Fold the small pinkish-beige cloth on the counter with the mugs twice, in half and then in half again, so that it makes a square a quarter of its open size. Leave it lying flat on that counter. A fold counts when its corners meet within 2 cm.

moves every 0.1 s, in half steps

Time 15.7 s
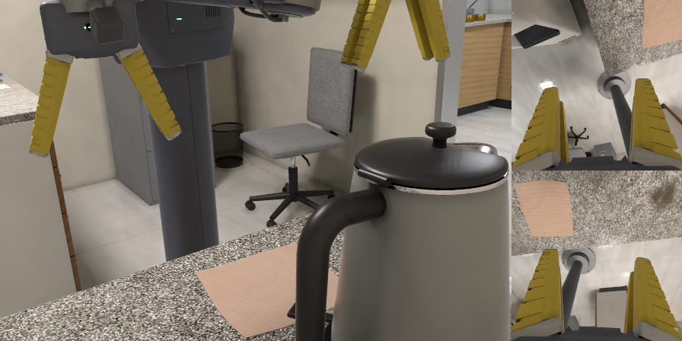C519 R457538386500600500406500465110e513496449 L550528437500600500406500465110e570480520

R500500500500500500460 L500500500500500500460
R510504499504488486460 L497500497496510501460
R526510496509470462460 L493502493491526502460
R543516494508452449500 L484506482486542502500
R553522493498440448500 L473512467479554503500
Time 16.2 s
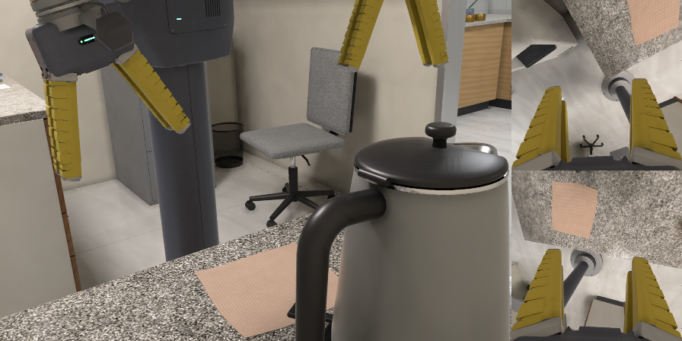C519 R463541385527596508423526442099e509483442 L548529434497600492401497489099e571484521

R558528493488434454460 L461520454474560501460
R556534493481434464460 L453526445473562500460
R554540494477434472460 L442534436472564496460
R553546496473434479473 L437542430471562494473
R551550497470434484500 L429556424469562493500
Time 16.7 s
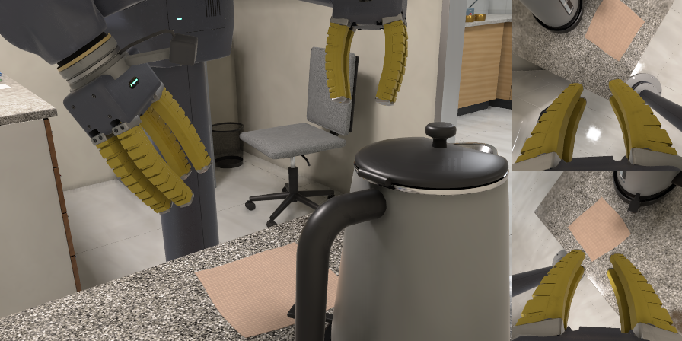C519 R479552383546587515482526405041e504475437 L533538417488595471412503547041e563503516

R548554500469434490500 L426570421467564490500
R547560501471434494500e515528516 L425586420467562487500
R542562502472436499500e517534519 L425598422470560484500
R534554502477444502500e516534521 L433594434472552484500
R527544503484456503500 L446584449477538486500
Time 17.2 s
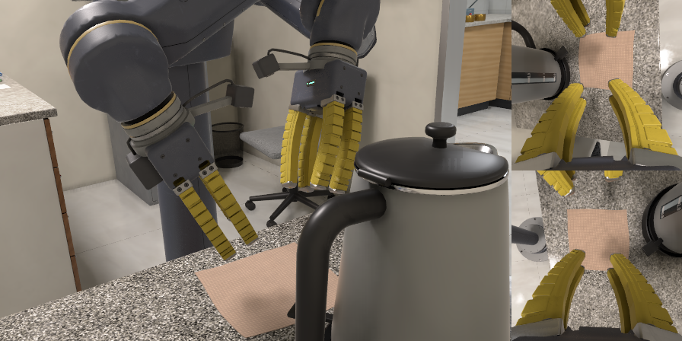C519 R490567383539590519539503408041e508483441 L514562398479587457450528582041e543522508

R518530502490474504500 L466560468483522491500
R508516500494490503500 L482532484492510497500
R503504500 L495512494
hold
hold
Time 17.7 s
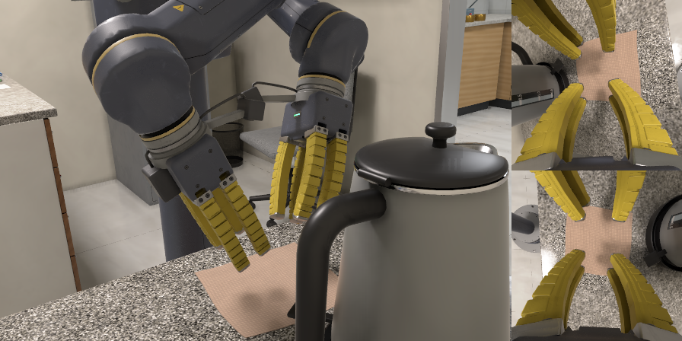C519 R492571384536591519547500412041e509487443 L510568395478586453457534583041e537526507

R500504500 L500504500
R500520500 L500520500
R501538499 L500538500
R503548500 L501548499
R501548499 L501548499499498499500
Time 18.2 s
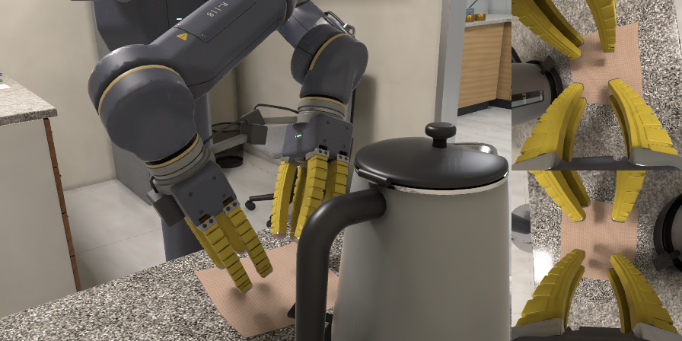C519 R492579384536591519547500411041e509493443 L511576394478586453456534583041e535529507

R500538500 L500538500
R500528500 L500528500e499502501
R500516500 L500516500e504492499
R500512500 L501510501e504492499
L501506501
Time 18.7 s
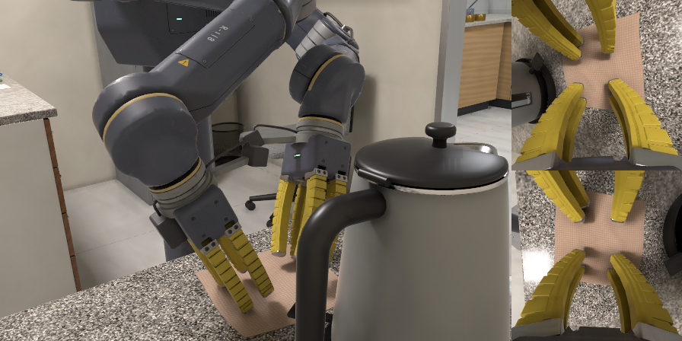C519 R492584383536591519546500411041e508498443 L510582394479586453456535583040e535530508

hold
hold
R502504509 L505506506506500503500
R508502517 L509506516510500505500
R513502529 L516508526514500506500
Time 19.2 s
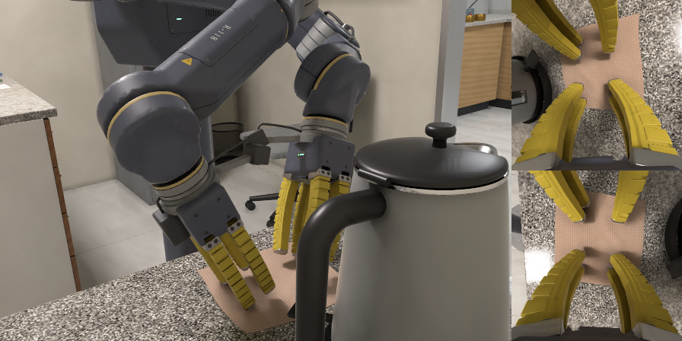C519 R493584386536591519546500411040e509498444 L511582397476587457455529584040e535529508

R517502536 L519508534519500510500
R518502538 L521510535521500511500
R518502538 L521510535521500511500
R518502538 L521510535521500511500
R517502536 L518508535519502510500
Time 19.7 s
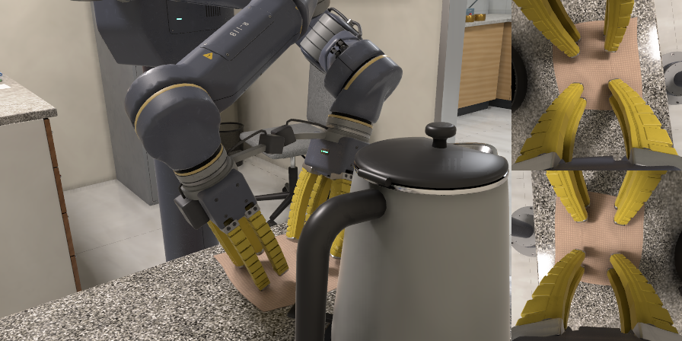C519 R498584396536591519546500411040e515497453 L517584406467591474453508588040e537527508

R513502529e512492522 L514506528515502508500
R509502522 L510504520511500506500
R506502513 L505504512508500503500
R504502507 L504502507
hold
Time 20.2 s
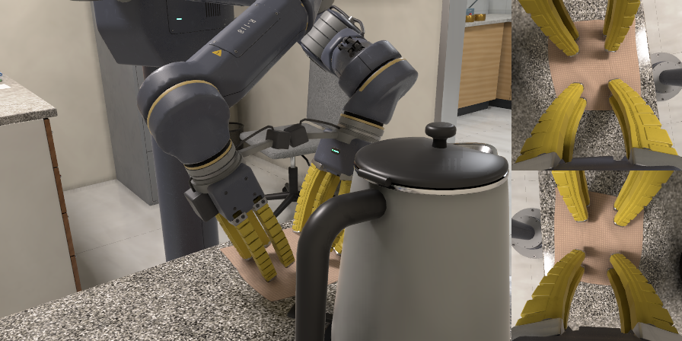C519 R500584400536591519546500411040e517496457 L519584410464591481453500588040e537526507

hold
L500502500
hold
R500502500500500500490 L500502500500500500490
R500504500500500500490 L500504500500500500490
R500506500500500500490 L500506500500500500490
hold
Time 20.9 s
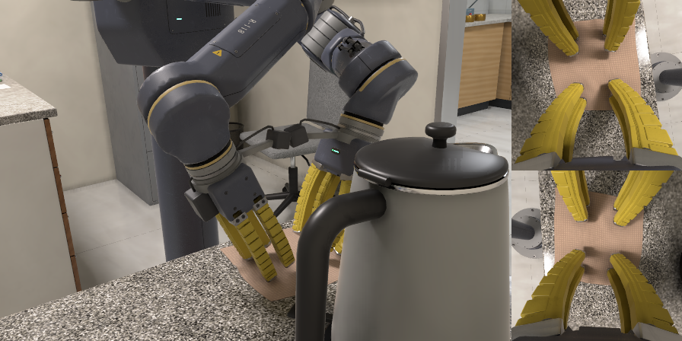C519 R500584400536591519546500411040e517496457 L519585410464591481453500588040e537526507

L500508500
R500508503501500499490 L500508500500500500490
R500508503501500499490 L500508500500500500490
R500508500500500500490 L500510500500500500490
R500510500500498500490 L500510500500500500490
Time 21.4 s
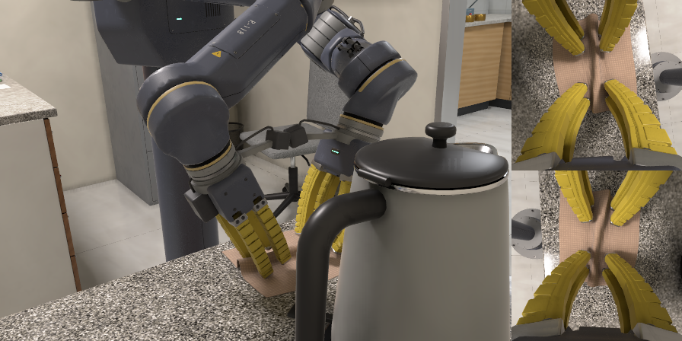C519 R500585400536591519546500411019e517497457 L519585410464591481453500589024e537526507

R500510500500498500490 L500510500500500500490
R500508500500500500492 L500510500500500500490
R500508500501500499494 L500510500501500501491
R500508503501500499495 L500510500501500501492
L500508500499500501495
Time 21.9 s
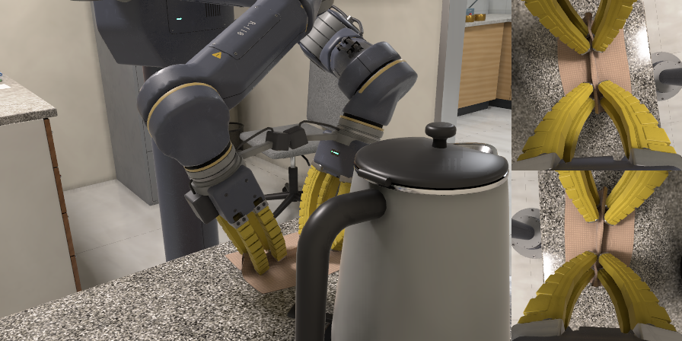C519 R500585400536591519547500412001e517497457 L519585410464592481454500589007e537526507

hold
R500508500
hold
hold
hold
hold
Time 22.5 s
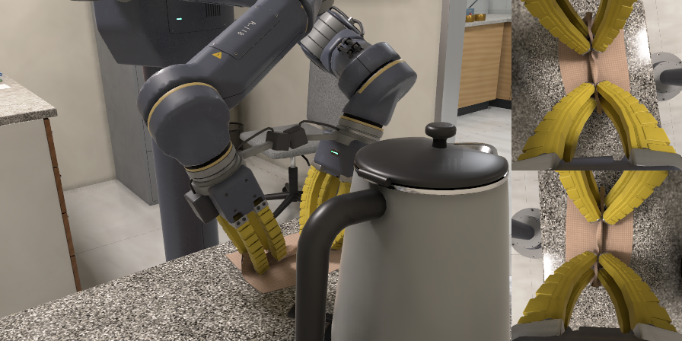C519 R500585400536591519547500412001e517497457 L519585410464591481454500589002e537526507

R501488499 L501488499
R502468496 L504468496
R506446486493500495500 L506446486493500495500
R512436478485500492500 L510436478485500492500
R514442474481500490500 L514440474481500490500
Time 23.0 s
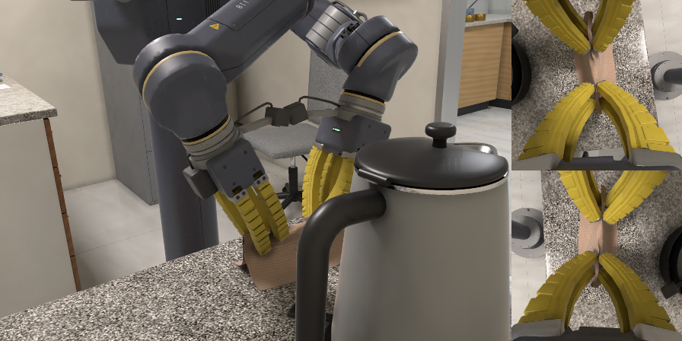C519 R501575397539591514546494412002e518490458 L520575407467591476454507588002e541523508

R514454474479500489500 L516452472479500489500
R508472482486500491500 L508472482485500492500
R503490494494500497500
hold
R500502500
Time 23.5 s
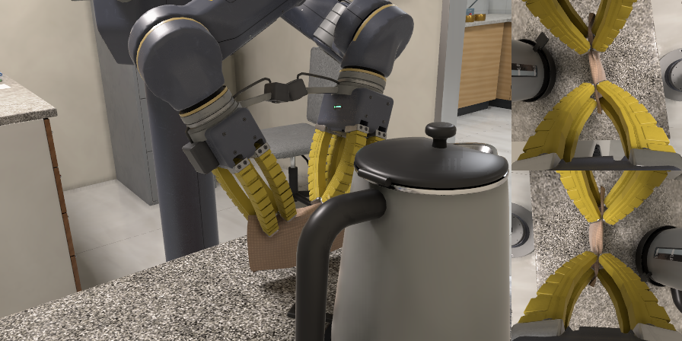C519 R503568393544590504546482413002e519487460 L522568403472590467454518587002e544523509

hold
hold
hold
hold
hold
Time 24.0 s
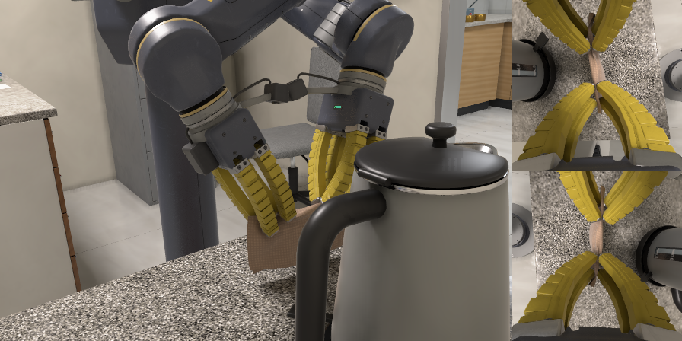C519 R503569393544590505546482413002e519487460 L522568403472590466454518587002e544523509

hold
hold
hold
hold
hold
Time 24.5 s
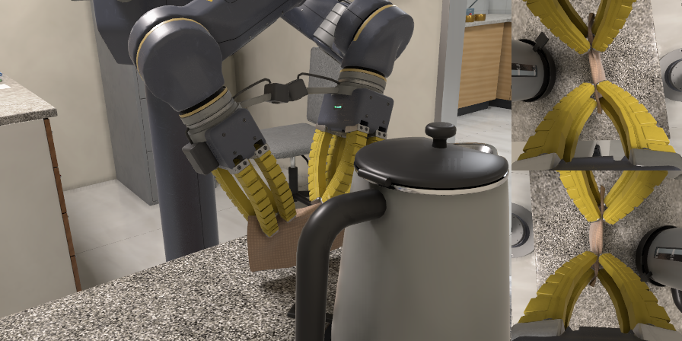C519 R503569393544590505546482413002e519487460 L522568403472590467454518587002e544523509

hold
hold
hold
hold
hold
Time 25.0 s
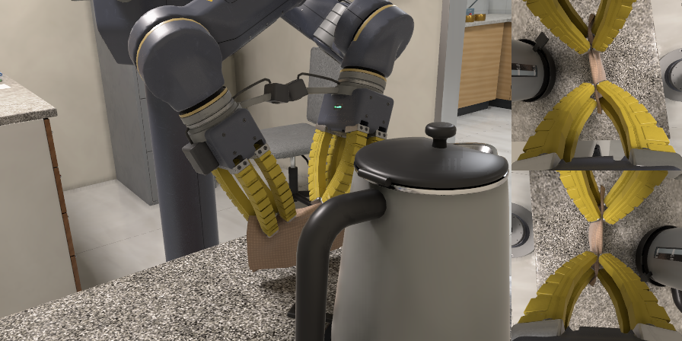C519 R503569393544590505546482413002e519487460 L522568403472590467454518587002e544523509

hold
hold
hold
hold
hold
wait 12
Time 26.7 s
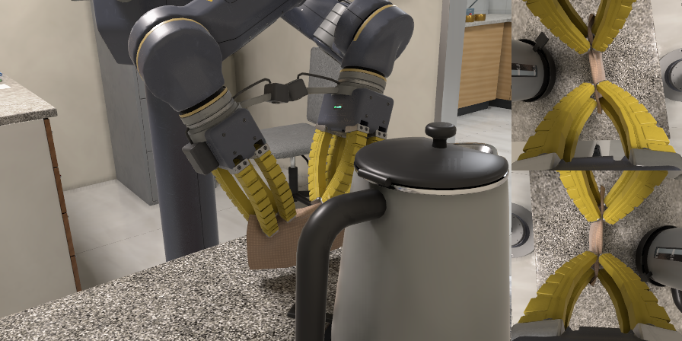C519 R503569393544590505546482413002e519487460 L522568403472590467454518587002e544523509

hold
hold
hold
hold
hold
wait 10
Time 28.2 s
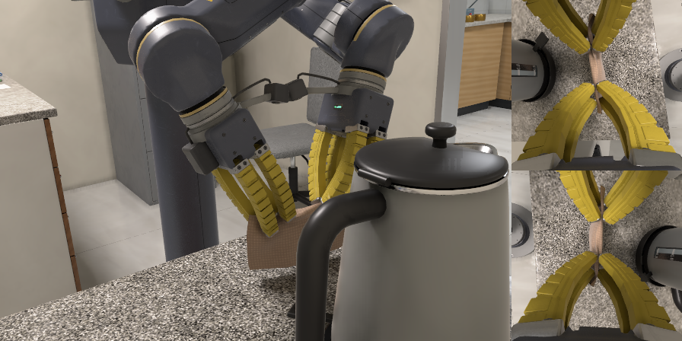C519 R503569393544590505546482413002e519487460 L522568403472590467454518587002e544523509

hold
hold
R493510517488500492500 L494512514486500494500e532530533
R484522533474500486500 L486522532474500486500e553564565
R476528548468500483500e515524538 L478528550470500484500
R472530550470500484500e509512525 L470530551470500484500
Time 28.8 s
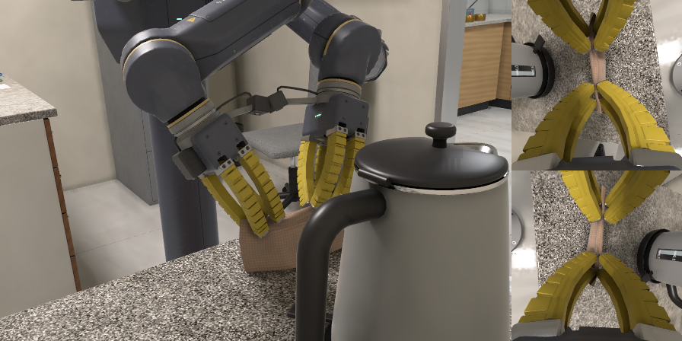C519 R499573401553584488543462418002e522490466 L518573411481585450457538582002e552534520

R472532550471500486500e505508512 L470534551471500486500
R475532547475500487500e501524510 L473534548474500489500
R478530539483500491500e501538510 L478532539482502492500
R484526530489500494520e500536508 L483528529489502494520
R491516517493500495500 L492516515494500497500
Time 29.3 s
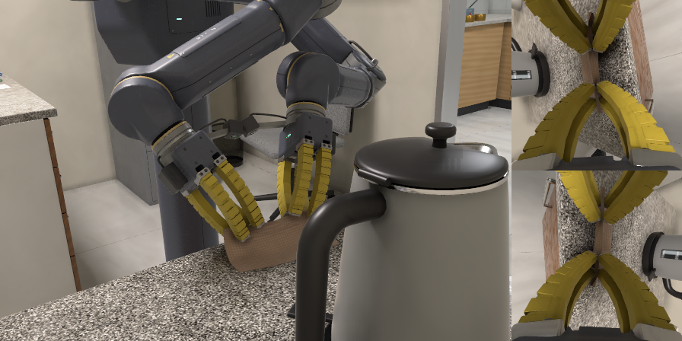C519 R493581412560576474539444427002e522497469 L512581422488576436462556573002e556550536

R497506506 L497506506
L500500500500500500500
hold
hold
R500500500 L500498500
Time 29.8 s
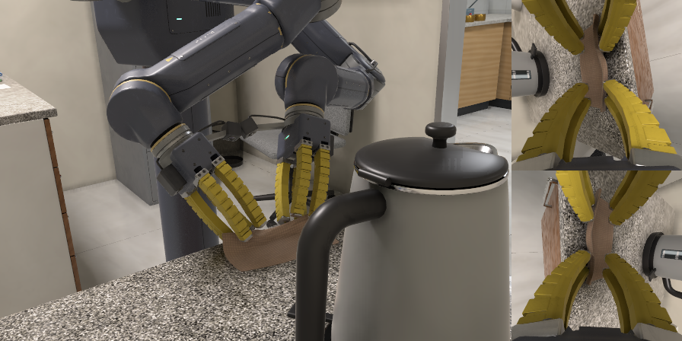C519 R493581412560575473538443427023e522498469 L512581422488575435461556573023e556551537

R498490507 L497490506
R495478512 L494478511
R491462517e503458497 L492462518
R488454519501504501516e499428484 L493452522503500500500
R489466512511522503500e504430502 L515448529514498498500
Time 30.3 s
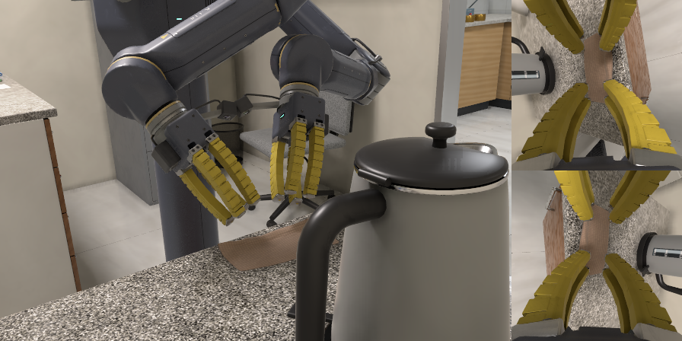C519 R491573415559576472536444425023e523489468 L511572426488577437461555574023e558549537

R494482503522542507500e505424514 L542450535527494497540
R499492496528556510500e504414523 L555452537534494496540
R499492493531562510500e500404524 L555456537537494496540
R503494494531564510500e488388511 L555458537537494496540
R509494495531564510500e480388505 L555462537537494496540
